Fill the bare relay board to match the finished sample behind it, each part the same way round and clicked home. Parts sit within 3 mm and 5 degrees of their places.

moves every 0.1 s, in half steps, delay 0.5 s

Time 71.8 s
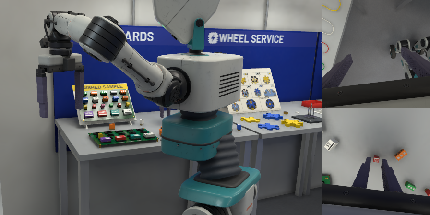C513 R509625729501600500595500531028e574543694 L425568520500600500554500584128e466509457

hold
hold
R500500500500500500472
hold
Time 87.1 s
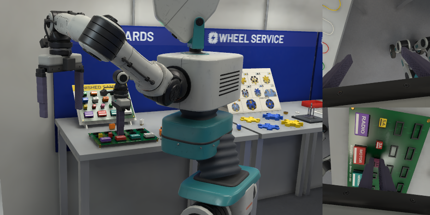C513 R456626655500600500458500591013e524544682 L425568519500600500554500584128e466509457

hold
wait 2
R502498501
R500482500
R502464501
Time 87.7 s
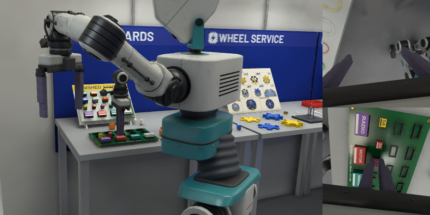C513 R455626655500600500458500591014e524544682 L425568520500600500554500584128e466509457

R509464510500498500500
R521476523
R540490541500494500500
R557498559500492500500
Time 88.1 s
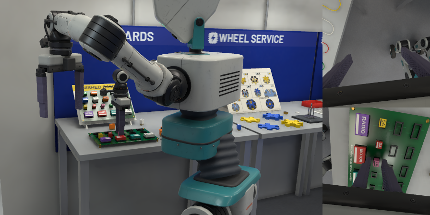C513 R456624655500600500459500591028e524542682 L425568520500600500554500584128e466509457

R572500573500490500500e585494535
R583500584501490498500e595496533
R589500591501490498500e603500527
R592500594498488499500
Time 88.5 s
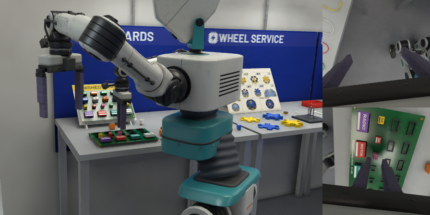C513 R459618659500600500457500590028e530540686 L425568520500600500554500584128e466509457

R592500594498488499500
R592500594501488498500
R592502594501488498500e589506498
R590500595501488498500e578504494
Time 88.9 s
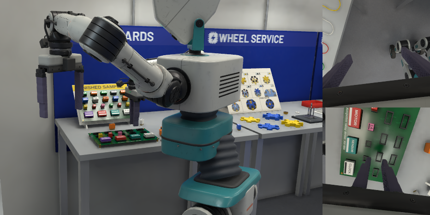C513 R475618675500600500451499587028e551540693 L425568520500600500554500584128e466510457

R590500595503490499500e573508490
R592502594501490498500e565508487
R592500594501488498500
R592500594501488498500
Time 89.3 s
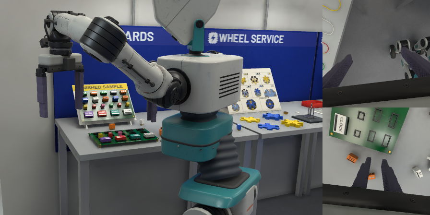C513 R496618696499600499443500582028e573542694 L425568520500600500554500584128e466509457

R592500594502488501500
R592500594502488501500
R592500596501488498500
R590500595501488498500
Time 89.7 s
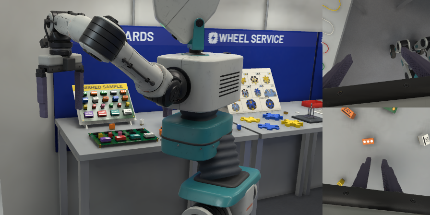C513 R519618719500600499435500576028e588544691 L425568520500600500554500584128e466509457

R585500591503488499500
R581500585503488499500
R567504571503490499500e469496509
R551510556503492499500e464498510
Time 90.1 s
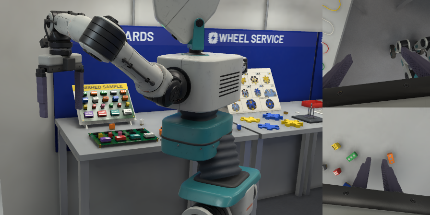C513 R539618740500600499429500570028e594545689 L425568520500600500554500584128e466509457

R532516538e469504507
R518524524503498499500e478508507
R508536512e488510504
R501542503e492510503
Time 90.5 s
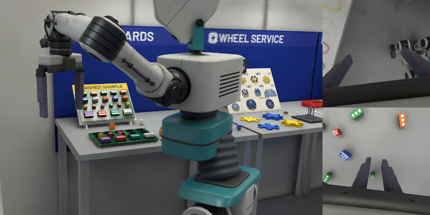C513 R556618756500600499423501564028e590545691 L425568520500600500554500584128e466509457

R497536501
R497526501
R500514500
hold
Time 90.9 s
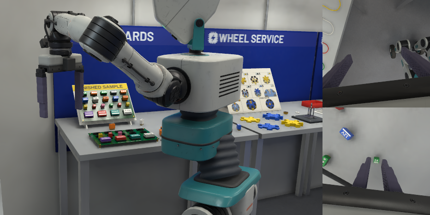C513 R563624763500600500422500562028e584547692 L425568520500600500554500584128e466509457

hold
R500500500500500500472
hold
hold
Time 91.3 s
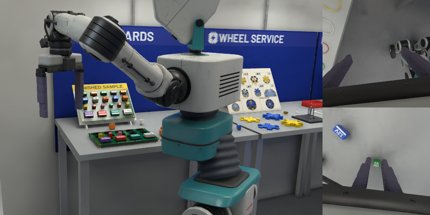C513 R562630764500600500422500562028e583548693 L425568520500600500554500584128e466509457

hold
R498496499
R498478499
R498460499
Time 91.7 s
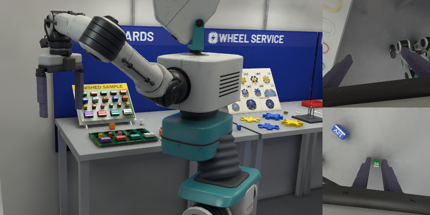C513 R563630764500600500422500562015e583548693 L425568520500600500554500584128e466509457

R493452491500506500500
R481452478500512500500
R464460460500522500500
R450470446498530499500
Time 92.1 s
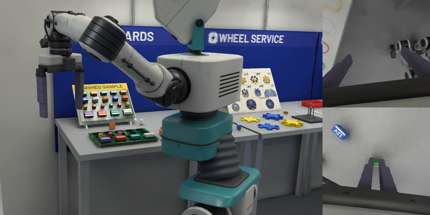C513 R562626764500600500422500562015e584548692 L425568520500600500554500584128e466509457

R435480430498540499500
R425488417499548502500
R421496411499550502500
R417500410497550501500
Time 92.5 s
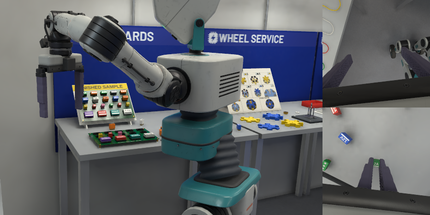C513 R556617757500600501430500571015e590545691 L425568520500600500554500584128e466509457

R416502407497550501500
R416502407497550501500e478492507
R415502409497550501500e469488509
R415502409497550501500e458490514
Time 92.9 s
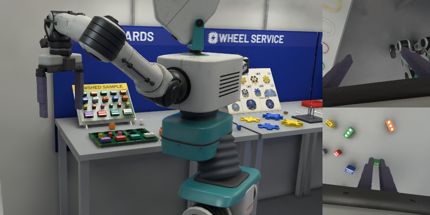C513 R540615740500600502459499591015e596545689 L425568519500600500554500584128e466509457

R416502407497552501500e449492515
R418500408497552501500e443490514
R417500410499550502500e435490513
R417500410499550502500e429490511
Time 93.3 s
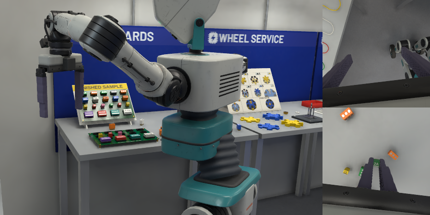C513 R521615720500600501495499600015e592543690 L425568520500600500554500584128e466509457

R417500410497550501500e420486507
R417500410497552501500
R417500410500552500500
R417500410500550500500
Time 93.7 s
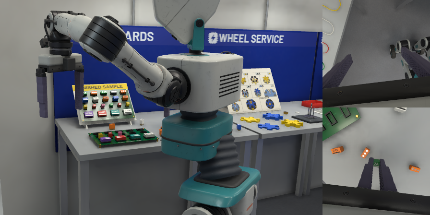C513 R503615700500600501533499594015e579541693 L425568520500600500554500584128e466509457

R420500413499550502500
R426502420499550502500e415492480
R438510433499542502500e427494478
R452520447499532502500
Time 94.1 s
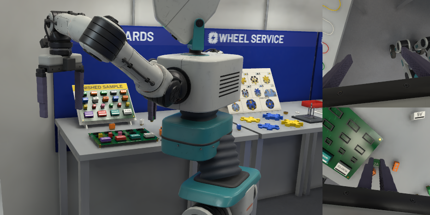C513 R487615682501600501563499578015e560539694 L425568520500600500554500584128e466509457

R469536464499520502500
R480544479499512502500
R491532490
hold
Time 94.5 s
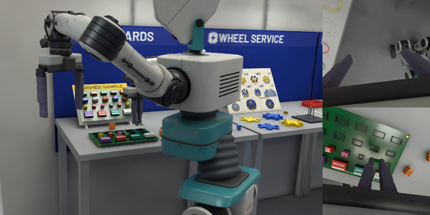C513 R471616665501600500586499551015e540538690 L425568519500600500554500584128e466509457

hold
hold
R502506501
R502514501
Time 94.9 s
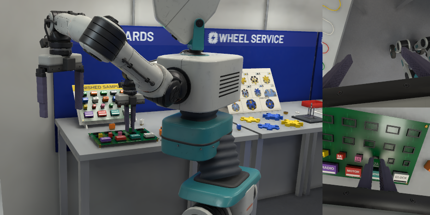C513 R466623660500600500591500542015e534541688 L425568520500600500554500584128e466509457

R504512501
R506506502
R502506501
R498510499
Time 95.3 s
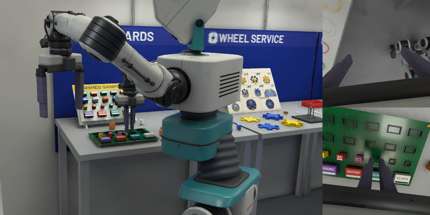C513 R466624660500600500591500542015e534542688 L425568520500600500554500584128e466509457

R503516499
R506522500
R508528501
R508528501
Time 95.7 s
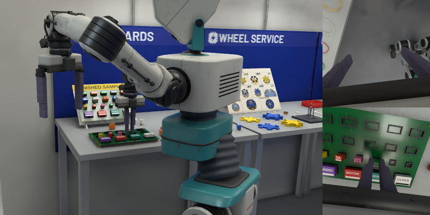C513 R466626660499600500591501542015e534542688 L425568519500600500554500584128e466509457

R506520500
R504510501
R502502501
R500494500
